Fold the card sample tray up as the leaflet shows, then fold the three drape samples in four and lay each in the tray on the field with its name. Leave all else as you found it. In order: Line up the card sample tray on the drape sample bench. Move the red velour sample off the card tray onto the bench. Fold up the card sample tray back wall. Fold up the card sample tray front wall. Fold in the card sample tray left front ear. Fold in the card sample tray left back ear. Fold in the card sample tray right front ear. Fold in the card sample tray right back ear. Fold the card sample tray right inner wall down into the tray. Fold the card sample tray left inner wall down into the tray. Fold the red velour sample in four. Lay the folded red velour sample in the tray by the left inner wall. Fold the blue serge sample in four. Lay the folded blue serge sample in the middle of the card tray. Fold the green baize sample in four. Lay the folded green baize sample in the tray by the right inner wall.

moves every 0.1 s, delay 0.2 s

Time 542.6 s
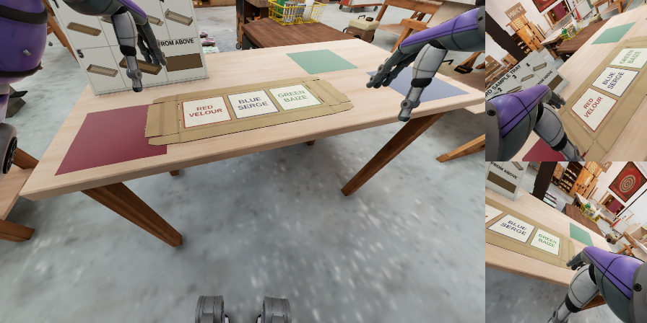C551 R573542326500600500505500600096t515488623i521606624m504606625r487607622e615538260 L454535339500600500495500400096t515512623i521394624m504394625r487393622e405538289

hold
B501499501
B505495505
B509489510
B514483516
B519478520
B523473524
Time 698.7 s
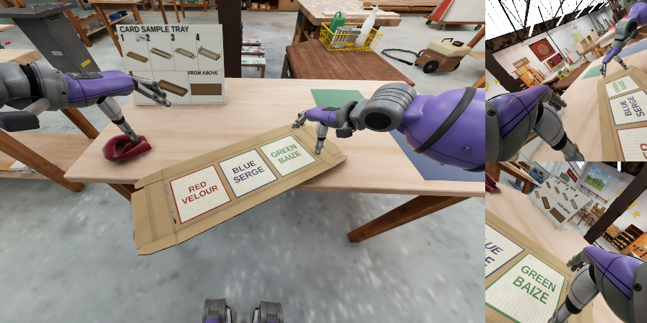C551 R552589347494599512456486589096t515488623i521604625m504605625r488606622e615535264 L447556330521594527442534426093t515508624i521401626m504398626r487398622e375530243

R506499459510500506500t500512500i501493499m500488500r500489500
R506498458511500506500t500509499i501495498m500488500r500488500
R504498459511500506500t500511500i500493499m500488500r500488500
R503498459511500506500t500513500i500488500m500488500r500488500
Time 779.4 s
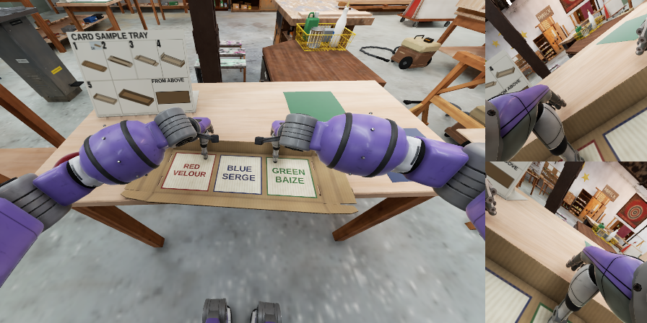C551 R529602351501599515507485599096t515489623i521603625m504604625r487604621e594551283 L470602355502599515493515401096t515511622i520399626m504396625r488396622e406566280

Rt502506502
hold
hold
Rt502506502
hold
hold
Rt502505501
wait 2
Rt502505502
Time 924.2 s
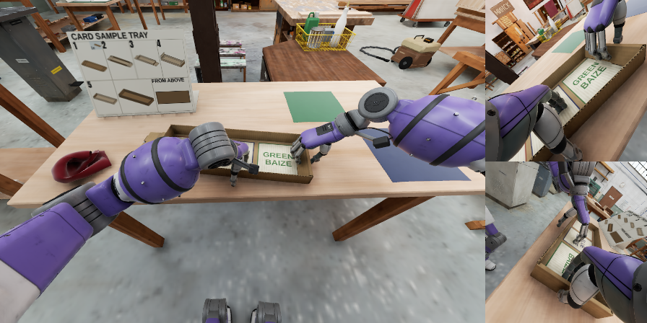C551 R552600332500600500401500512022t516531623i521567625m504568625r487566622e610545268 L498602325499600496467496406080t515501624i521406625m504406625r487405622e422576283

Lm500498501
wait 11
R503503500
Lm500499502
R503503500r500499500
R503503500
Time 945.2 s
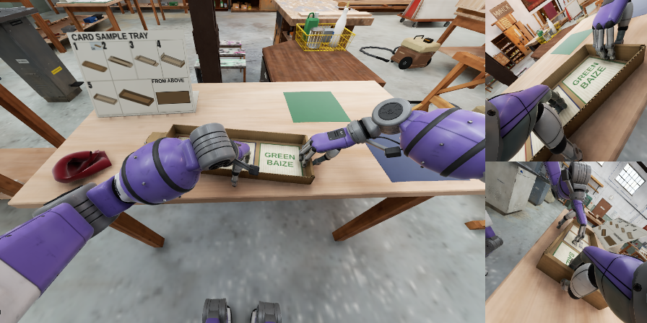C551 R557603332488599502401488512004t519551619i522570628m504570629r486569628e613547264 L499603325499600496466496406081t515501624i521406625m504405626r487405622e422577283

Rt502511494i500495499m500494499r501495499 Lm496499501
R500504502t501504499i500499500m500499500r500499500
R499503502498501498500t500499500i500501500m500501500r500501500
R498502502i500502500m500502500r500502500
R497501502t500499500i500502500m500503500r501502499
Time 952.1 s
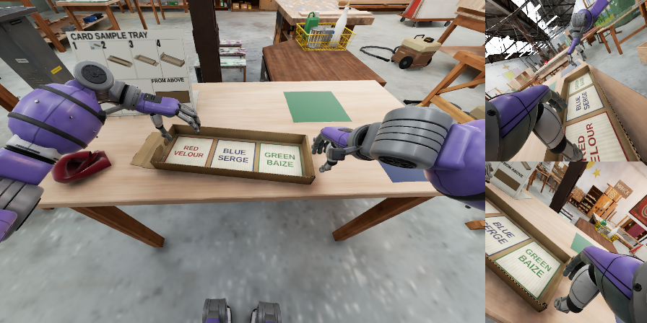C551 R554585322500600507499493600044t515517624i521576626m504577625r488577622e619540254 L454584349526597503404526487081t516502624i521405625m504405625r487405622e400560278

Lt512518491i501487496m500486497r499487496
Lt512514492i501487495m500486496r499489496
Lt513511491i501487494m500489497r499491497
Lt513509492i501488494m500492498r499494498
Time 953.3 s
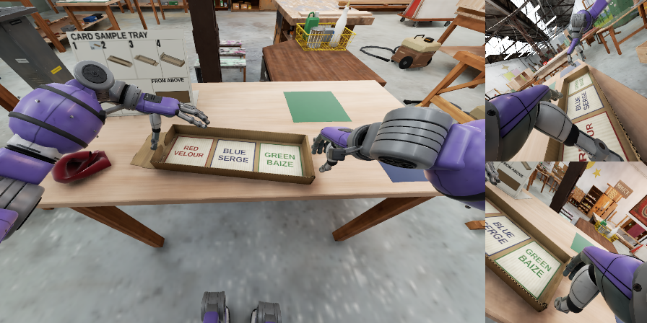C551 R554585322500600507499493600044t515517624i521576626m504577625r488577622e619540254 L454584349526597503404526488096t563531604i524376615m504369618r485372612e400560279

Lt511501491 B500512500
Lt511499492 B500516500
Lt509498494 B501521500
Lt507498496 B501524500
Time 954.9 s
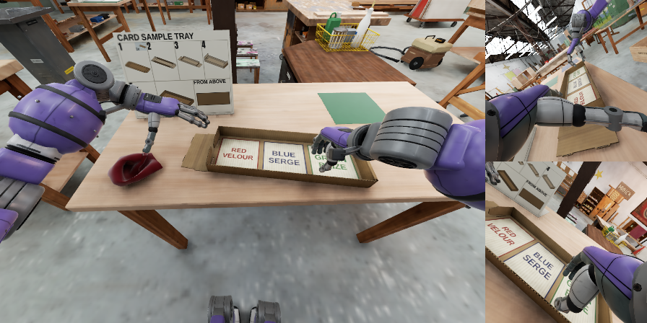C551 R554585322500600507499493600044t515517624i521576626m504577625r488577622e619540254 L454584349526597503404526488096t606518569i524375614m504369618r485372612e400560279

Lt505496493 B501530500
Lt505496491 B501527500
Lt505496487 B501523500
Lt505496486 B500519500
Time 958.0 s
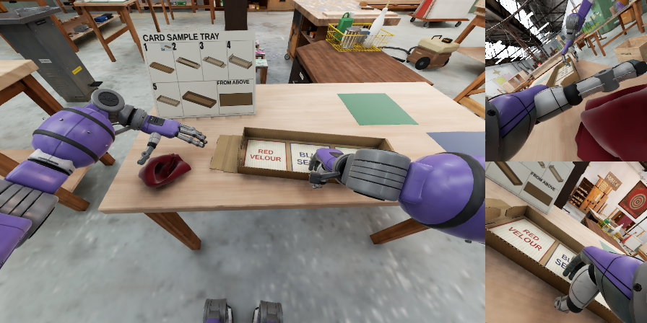C551 R554599317501600507514493599044t515517624i521576626m504577625r488577622e617547254 L449602346526597500403526497096t622498533i524373613m504369618r485372612e402565277

Rt500505500i500494500m500495500r500495500
hold
Rt500505500i500494500m500495500r500495500
Rt500504500i500494500m500495500r500495500
Rt500504500i500494500m500495500r500495500
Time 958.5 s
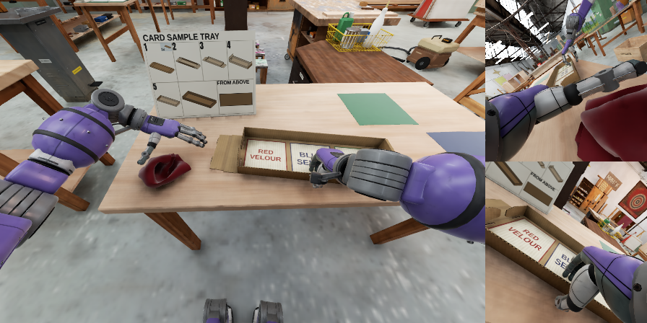C551 R554599317501600507514493599035t515521624i521571626m504572625r488573622e617547254 L449602346526597500403526497096t622498533i524373613m504369618r485372612e402565277

Rt500504500i500493500m500495500r500495500
Rt499504500i500493500m500495500r500495500
Rt499504500i500493500m500495500r500495500
Rt500505500i500493500m500495500r500495500
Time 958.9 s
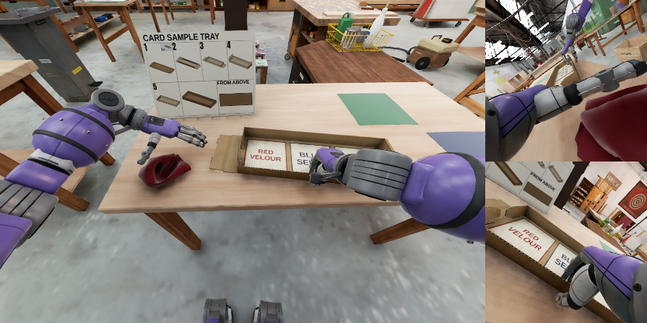C551 R554599317501600507514493599024t516526624i521564626m504566625r488567622e617547254 L449602346526597500403526497096t622498533i524373613m504369618r485372612e402565277

Rt500505500i500493499m500495500r500495500
Rt500505500i500493499m500495500r500495500
Rt500505500i500498500m500495500r500494500
Rt500505500m500495500r500494500
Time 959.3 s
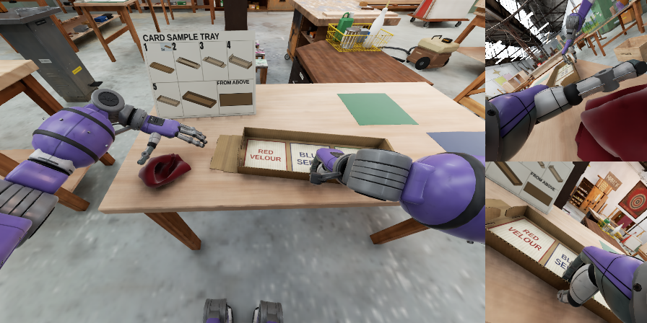C551 R554599317501600507514493599012t515531624i521556626m504561625r488561622e617547254 L449602346526597500403526497096t622498533i524373613m504369618r485372612e402565277

Rt500505500i500501500m500495500r500494500
Rt500505500m500495500r500495500
Rm500496500
Rt501512495i500492497m500498498r500497499
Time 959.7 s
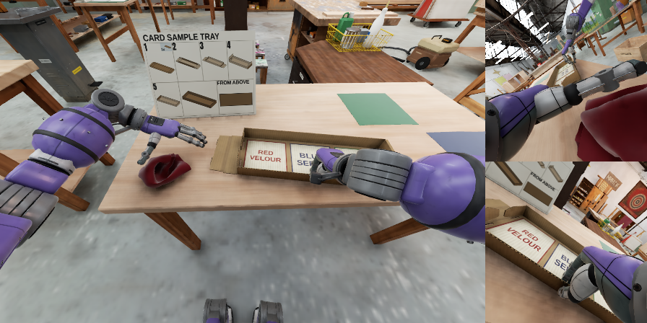C551 R554599317501600507514493599002t515537625i521554626m504554625r488553622e617547254 L449602346526597500403526497096t622498533i524373613m504369618r485372612e402565277

Rt503524489i499486494m500495496r501495498
Rt504532484i499482492m501492495r501493497
Rt504530485
hold
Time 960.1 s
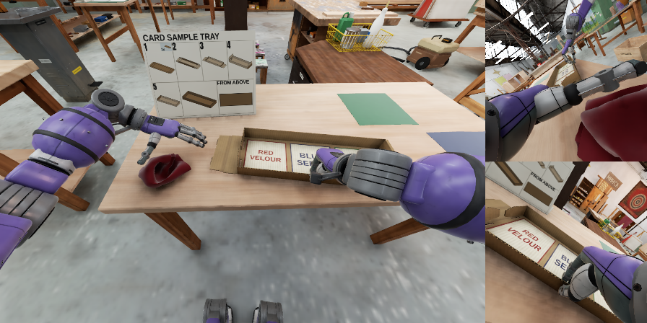C551 R554599317501600507514493599000t515539624i521552625m504553625r487552622e617547254 L449602346526597500403526497096t622498533i524373613m504369618r485372612e402565277

R500498501499500500500i502482491 L500502500
R500493502498500500500i502481491r501497499 L500505500
R500488504496500500500 L501508500
R501487504496500500500 L502509499500501500500
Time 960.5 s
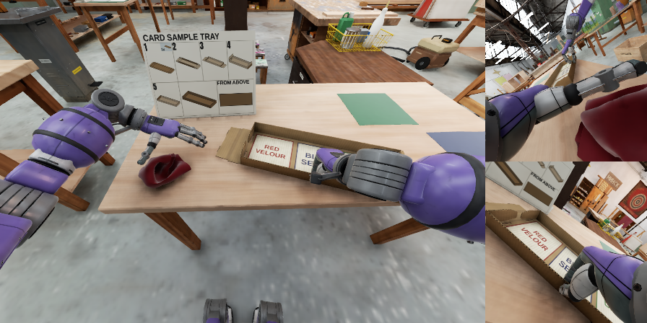C551 R554598317501600506514494599000t516540624i519552625m505551624r488549621e617547254 L449602346526597500403526497096t622498533i524373613m504369618r485372612e403565277

R501487504496500501500 L502509499
R500488504496500501500 L501508499
R500488504496500500500t501529485 L501507499
R500488505496500500500 L501507499500501500500
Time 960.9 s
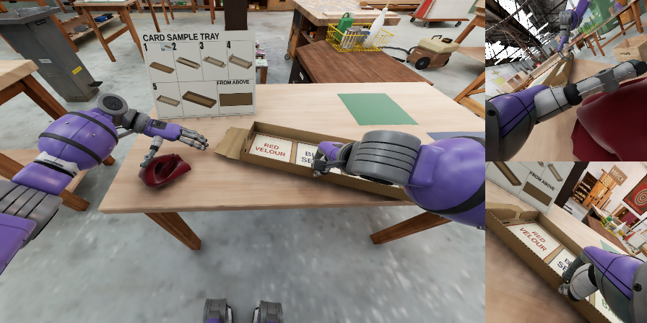C551 R554593318500600500514500599000t517540624i522552625m505551624r488549621e617544256 L450606346526597500403526498096t622498533i524373613m504369618r485372612e404566277

R500488505496500501500 L501508499
R501487506496500501500e498491507 L501508499
R501490504496500500500 L501506499
hold
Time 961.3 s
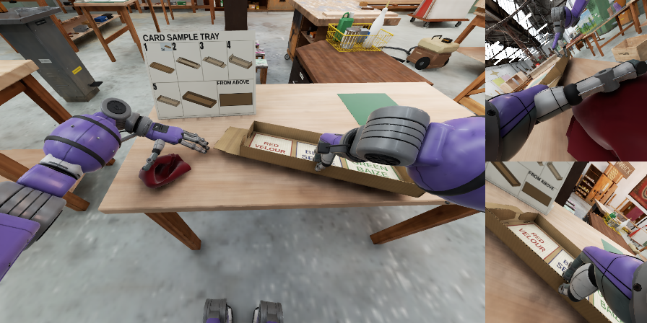C551 R554588320499600495515505599000t517540624i522553625m505551624r488549622e616542259 L450609345526597500403526499096t622498533i524373613m504369618r485372612e404567277

R500499501
hold
hold
R500500500501497500500t500528486r500496498
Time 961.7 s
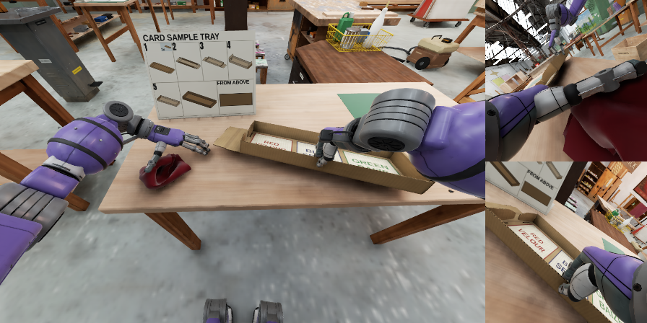C551 R555586321499600492515508599000t517540624i522553625m505551624r488549622e616541260 L450610345526597500403526499096t622498533i524373613m504369618r485372612e405568277

R501500500501495500500
R501500499500494500500
R501500500500493500500
R502500500500493500500
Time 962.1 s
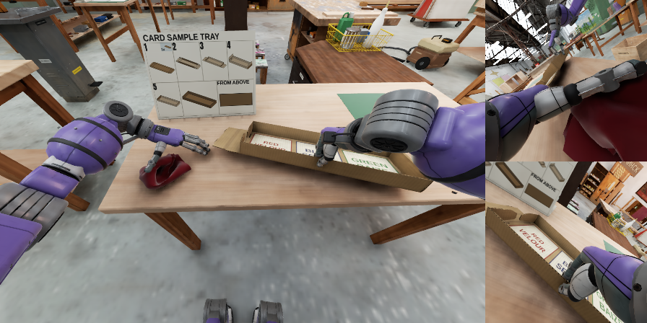C551 R555586321500600492509508599000t517540624i522553625m505551624r487549622e617541259 L450610345526597500403526499096t622498533i524373613m504369618r485372612e405568277

R502500500500493500500
R502500500500493500500
R501500500500494500500
R501500500500496500500
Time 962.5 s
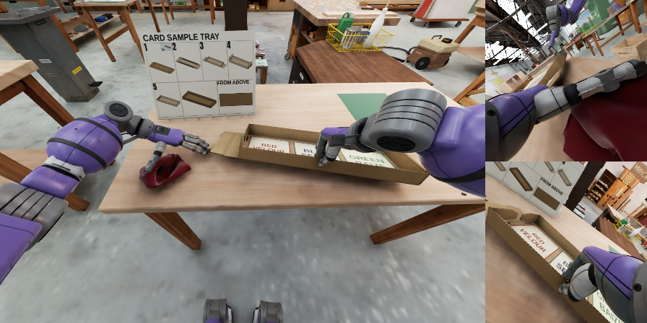C551 R555586321500600492499508600000t517540624i522553625m505551624r487548621e618540256 L450610345526597500403526499096t622498533i524373613m504369618r485372612e405568277

Rt499528486i497479490m499495497r501496498
hold
hold
L511501499500502500500
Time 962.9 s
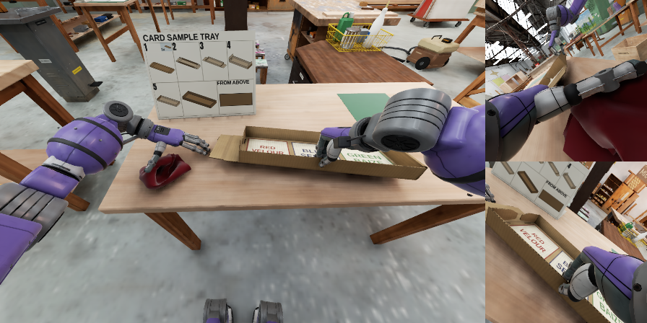C551 R556586321501600492495508600000t517540624i521553626m504551624r487548621e618540256 L450610345526597500403526499096t622498533i524373613m504369618r485372612e405568277

L522502498500504500500
L525502498500504500500
L520500498501503500500
R499505497502500500500 L511500498
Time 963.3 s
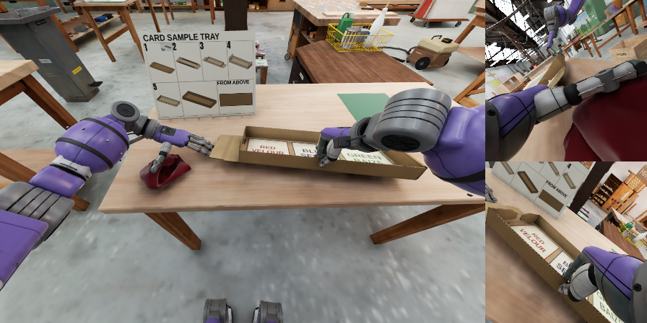C551 R556586321501600492495508600000t516540624i521553626m503551624r487548621e618540256 L457611345525597499403526503096t622498533i524373613m504369618r485372612e407569278

R499510494504500500500 L504500499500501499500m501499500
R499514493505500500500t498528486i498478489m501495498 Lm501498500
R500514494505500500500 L501499500m502498500
R500515494504500500500 Lm501498499
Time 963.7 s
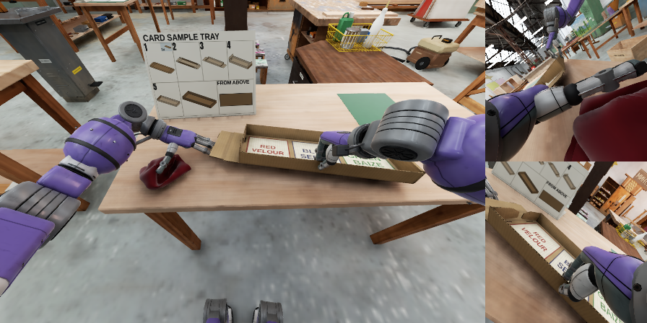C551 R556590319501600497496503600000t516540624i521553626m503551624r488548621e619541253 L460611344526596499404526505096t622498533i524373613m504368619r485372612e408570279

R500515494504500500500
R499515495504500500500 Lm499499499
R499513496504499500500 Lm498500498
R499512496503499500500 L501497501m497499498
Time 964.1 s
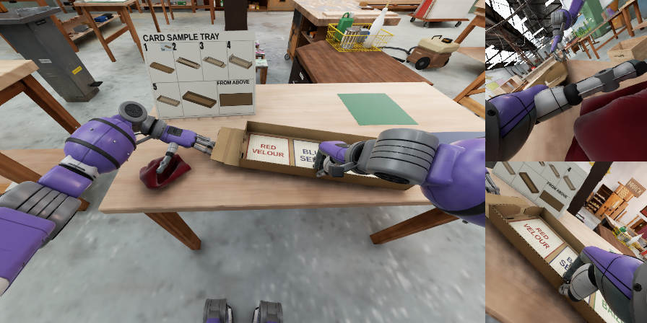C551 R555595317500600502496498600000t516540624i520553626m504551624r488548621e620542250 L460610344526596499404526505096t622498533i524373613m505367618r485372612e408570279

R500511495502499500500 L503494502500501500500m497499498
R500509496r500498499 L505492502m498498498
R500506497 L504493501500501500500m500497499
L503495501500501500500m501496499
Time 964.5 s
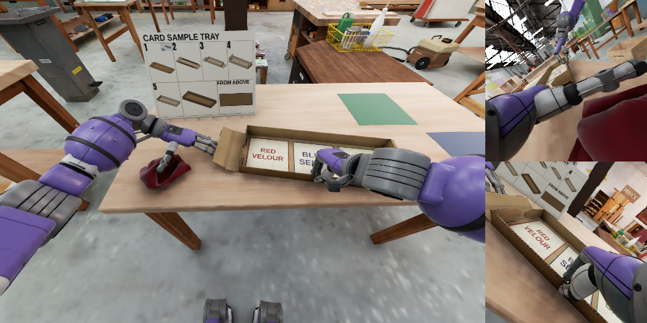C551 R555599316500600507495493600000t516540624i520553626m504551624r488547621e621544248 L461609345526597499404526506096t622498533i524373613m502370618r485372612e409569280

Lm503498500
Lm503498500
Lm504498499
Rt498528486i499477488m501496498r501499500 Lm503497499
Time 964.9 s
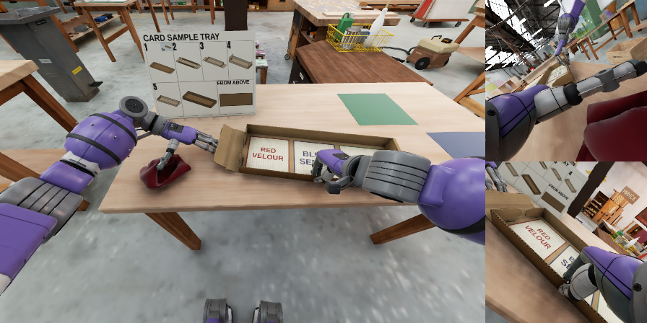C551 R555599316500600508495492600000t516540624i520553626m504550624r487547621e621544248 L462608345526597498404526506096t622498533i524373613m504369619r485372612e409569280

L501499500m501498498
L503493501500502500500m498498498
L505486502500504500500m496496496e501492507
Rm500497499 L509483502500504499500m494496496
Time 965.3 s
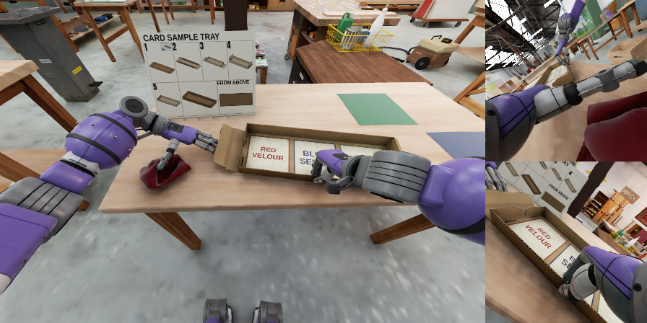C551 R555599316500600508495492600000t516540624i520552625m505550624r488547621e621544248 L462607345526597498404526506096t622498533i524373613m506368619r485372612e409569280

L511483500500503498500m494497496
L515485498500502497500
L517488498499501496500m500499499
L519492498499501495500m505500502
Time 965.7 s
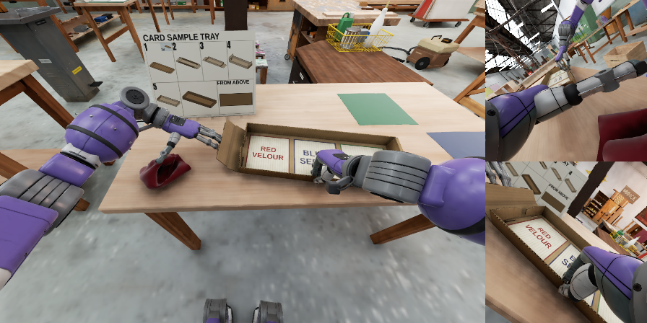C551 R555599316500600508495493600000t516539624i520552625m505550624r488547621e621544248 L465601345528596497405528511096t622498533i524373613m500368617r485372612e410566283

L520494499499500494500m508504504
L521497499499500495500m509505505
L519500500500500496500m509502502
L513500501500500497500i500499499m504496499
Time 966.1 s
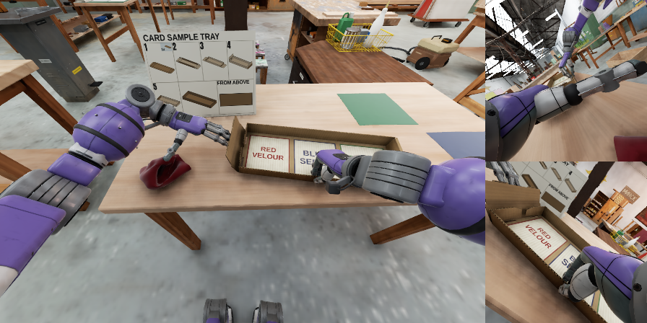C551 R555599316500600508495492600000t516540624i520553625m505551624r488547621e621544248 L474597344535594495407535511096t622498533i524374613m507373621r485372612e413568284

R500505499 Li500497498m498489494
Li500499499m491491494
Lm490495496
Li500502501m490496495
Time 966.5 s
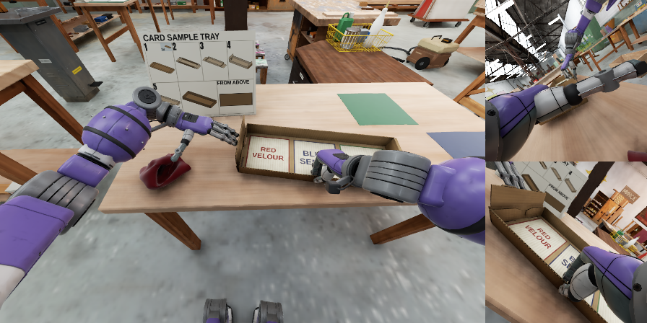C551 R555599316500600508495493600000t516540624i520553625m505551624r488547621e621544248 L478597344538593495408538511096t622498533i524372612m507369620r485372612e415569284

Lt491511529i497532513m501530507r502526509
R500505499496500500500t497528486i499477488m500497499r499500500 Lt471516558i497537513m503535507r502532509
R500505499494501500500 L502500500t444513573i498533508m504530505r501526506
R500505500493501500500 L504499500500501499500t419498560i500517501m501512500r500514501
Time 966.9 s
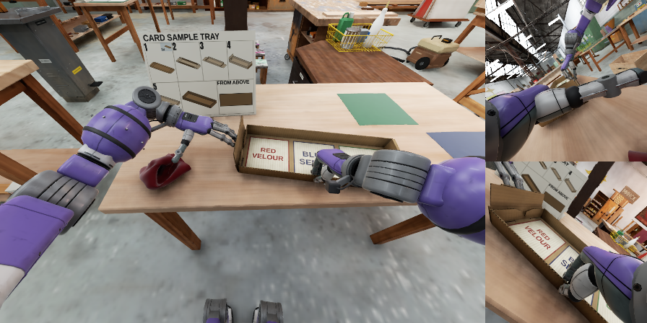C551 R555599316500600507495493600000t515540624i520553625m505551624r488547621e621544248 L478597344538593495408538511096t618505550i522391622m502386624r487387619e415569284

R500505500493501500500t498528486r501498500 L506498500500501498500t421486534i500512500m500509500r500512500
R500505499493501500500 L506496501500500498500i500513500m500512500r500512500
R500505499494501500500 L507496501500500498500t478489502i500512500m500512500r500512500
L508495501499501497500t494490500i500505500m500512500r500512500
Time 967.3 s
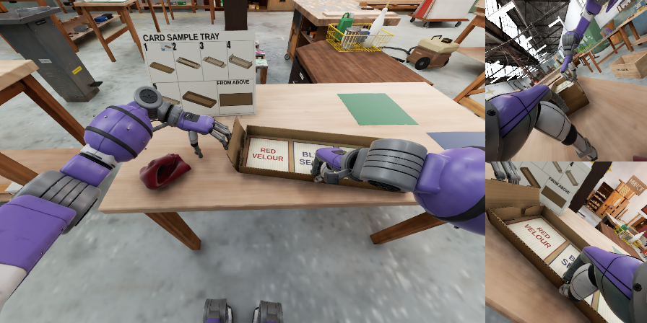C551 R555599316500600498497502600000t515540624i520553625m505551625r488547622e619544251 L480596344539592495409540512071t521503624i521420625m504412625r487413622e416569285

L508495500499501497500t499489500i500503500m500511500r500510500
L507496501500500497500t500488500m500505500r500505500
L507496501500500497500t500488500m500503500r500503500
L507496501t500493500
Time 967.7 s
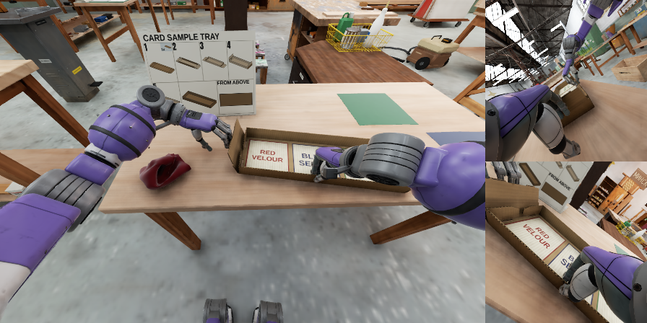C551 R555599316500600496497504600000t515539624i520552625m505551625r488548622e619544252 L483594344543590494411544512048t515490624i521427625m504427625r487426622e417570285

L507495500500500498500t500494499i500504499m500502499
L508496500500500497500t501485497i500510498m500504499
L508496500499501497500t502479496i499512498m500505499
L507496501499501497500t501486498i500507499m500502500
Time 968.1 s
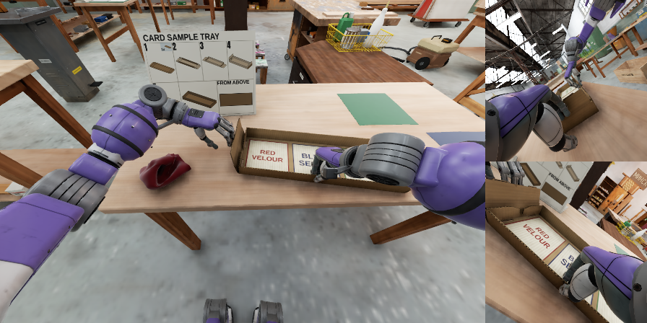C551 R555599316500600496497504600000t515539624i520552625m505551625r488548622e619544252 L486592344546588494412547512032t515478623i521432624m504431624r487427622e419570286

L505496501t499508503i500491502m500494502
L504498501500500499500t498514503m500492502
L504498500500500499500m500491501
Lm500493501
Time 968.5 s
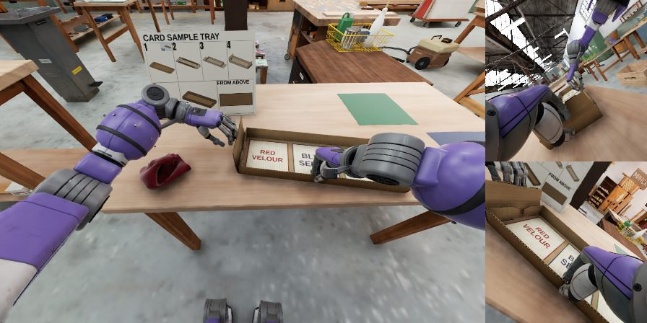C551 R555599316500600496497504600000t515539624i520552625m505551625r488548622e619544252 L488591344549587493414549513024t516471624i521433625m504432625r487428622e420570286

L501500500
hold
Lm499498500
Lm499499500
